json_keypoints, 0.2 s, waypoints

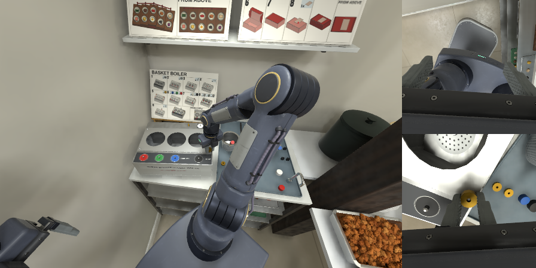R 289 -408 157, 0 -1 -100, -32 -95 1, 23. L 250 157 381, 0 0 -100, 34 -94 0, 110. Base. Head -47 48. Camera 24 -58 765, 46 -49 -74, -73 -68 0
{"right": {"points": [289.3, -407.2, 277.2, 295.9, -387.5, 157.0, 282.2, -428.5, 157.3]}, "left": {"points": [250.0, 156.7, 501.3, 272.3, 95.5, 381.4, 228.3, 217.8, 381.1]}, "base": [0.0, 0.0, 0.000], "head": [-0.819, 0.839]}

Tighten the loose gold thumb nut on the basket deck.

{"right": {"points": [289.3, -406.6, 275.6, 301.6, -395.3, 155.6, 277.3, -418.0, 155.6]}, "left": {"points": [250.3, 156.7, 501.3, 272.6, 95.4, 381.4, 228.6, 217.7, 381.1]}}
